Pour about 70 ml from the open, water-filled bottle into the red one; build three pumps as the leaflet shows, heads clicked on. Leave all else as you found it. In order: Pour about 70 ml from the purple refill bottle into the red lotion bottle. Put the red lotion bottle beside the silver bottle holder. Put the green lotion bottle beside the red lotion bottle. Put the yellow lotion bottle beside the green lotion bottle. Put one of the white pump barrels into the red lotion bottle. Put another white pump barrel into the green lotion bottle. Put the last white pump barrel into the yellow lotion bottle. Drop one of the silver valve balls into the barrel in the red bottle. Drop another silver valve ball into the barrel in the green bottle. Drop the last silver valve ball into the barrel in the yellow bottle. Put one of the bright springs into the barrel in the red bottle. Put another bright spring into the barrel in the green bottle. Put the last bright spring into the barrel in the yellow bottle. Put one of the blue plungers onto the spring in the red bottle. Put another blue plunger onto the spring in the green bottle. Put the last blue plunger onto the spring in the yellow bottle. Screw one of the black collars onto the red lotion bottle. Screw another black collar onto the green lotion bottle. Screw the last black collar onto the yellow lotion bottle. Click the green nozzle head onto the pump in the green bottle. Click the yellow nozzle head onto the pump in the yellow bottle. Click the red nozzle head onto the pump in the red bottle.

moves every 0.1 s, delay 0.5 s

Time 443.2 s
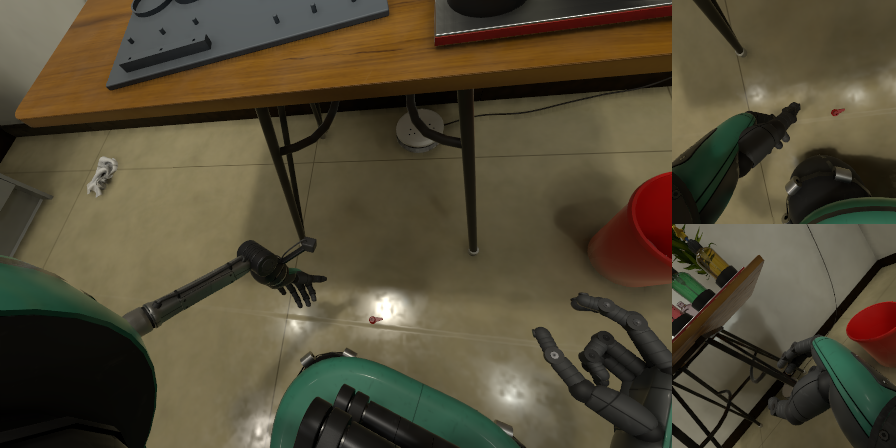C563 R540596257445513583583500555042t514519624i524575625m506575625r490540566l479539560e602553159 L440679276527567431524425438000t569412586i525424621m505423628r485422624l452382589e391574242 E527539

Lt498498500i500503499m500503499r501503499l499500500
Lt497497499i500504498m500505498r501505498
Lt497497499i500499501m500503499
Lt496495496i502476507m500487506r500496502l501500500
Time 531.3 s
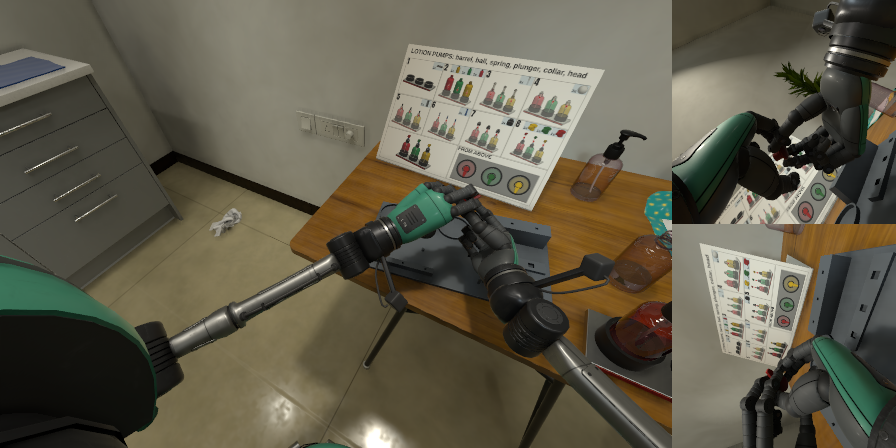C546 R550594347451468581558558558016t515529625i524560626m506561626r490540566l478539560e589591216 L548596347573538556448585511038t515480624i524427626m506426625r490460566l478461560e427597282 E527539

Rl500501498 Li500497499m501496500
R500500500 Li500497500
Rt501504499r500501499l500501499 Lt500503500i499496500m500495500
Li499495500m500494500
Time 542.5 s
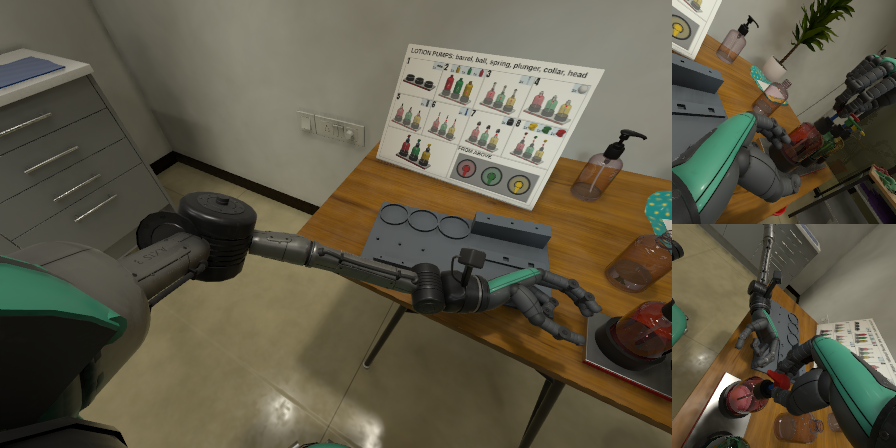C547 R602584295498599513419491558009t515533624i523557626m507558626r490541559l479540554e618549195 L582609297572514431431500428045t515483624i524423625m506423625r490460566l478461560e454571314 E527539

Rt500497500i500503500m500504500
Rt500492500i500510500m500510500r500500502l500500502
Rt500491500i500511500m500510499r500498503
Rt500495500r500498504
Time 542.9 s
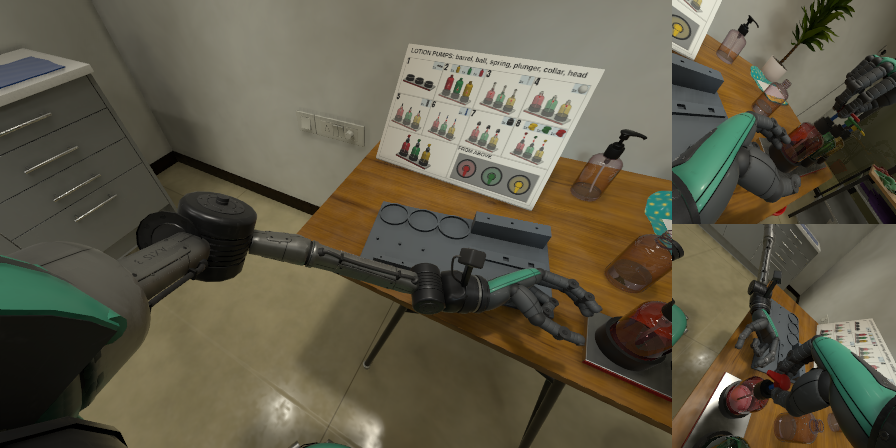C547 R602584295498599513419491558011t515532624i524558626m507558626r490541559l479540554e618549195 L582609297572514431431500428045t515483624i524423625m506423625r490460566l478461560e454571314 E527539

Rt500498500l500500502
Rr500500502
Rr500500502l500500502
R500496499l500500502
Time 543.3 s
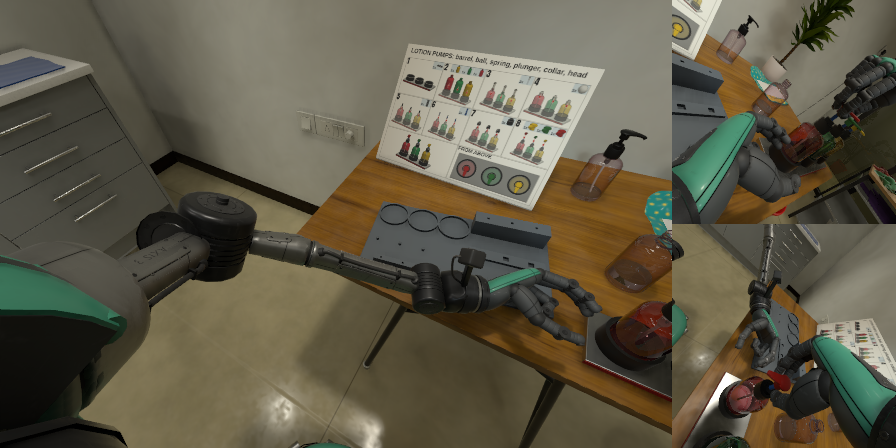C547 R602584295498599513419491558024t515526624i524565626m507566626r490541560l479540555e618549195 L582609297572514431431500428045t515483624i524423625m506423625r490460566l478461560e454571314 E527539

R500489499r500500502
R500485500r500501501
R500485501l501499501
R501487502497500501500
R502491503491499503500
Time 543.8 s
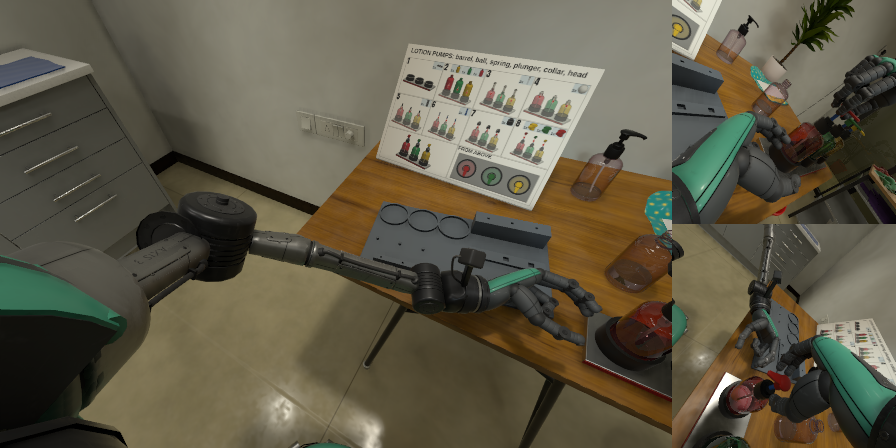C547 R602584295498599513419491558033t515523624i524571626m507571625r490540564l478540557e618549195 L582609297572514431431500428045t515483624i524423625m506423625r490460566l478461560e454571314 E527539

R501496503490499503500
R500499502494499501500
hold
hold
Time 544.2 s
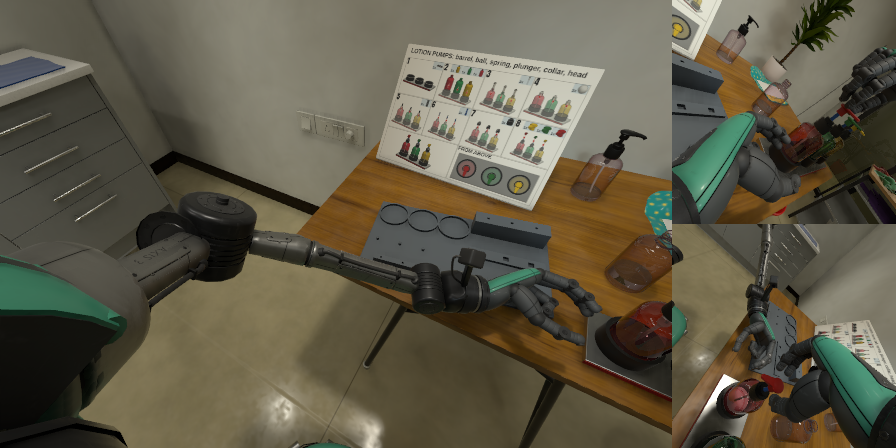C547 R602579295498599513419491558033t515523624i524571626m507571625r490540566l478540559e618548196 L582609297572514431431500428045t515483624i524423625m506423625r490460566l478461560e454571314 E527539

R500499499t500505500i500495500m500496500
hold
Ri500494500m500496500
Rt500504500i500494500m500495500
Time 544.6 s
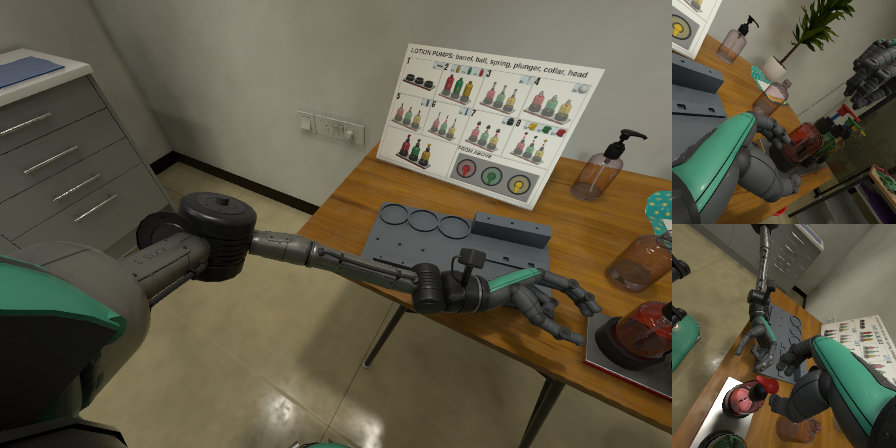C547 R602577295495600502419495558033t515523624i524571626m507571625r490540566l479539559e618549202 L582609297572514431431500428045t515483624i524423625m506423625r490460566l478461560e454571314 E527539

Rt500504500i500494500
Rt500504500i500494500m500495500
Rt500504500i500494500m500495500
Rt500504500m500495500
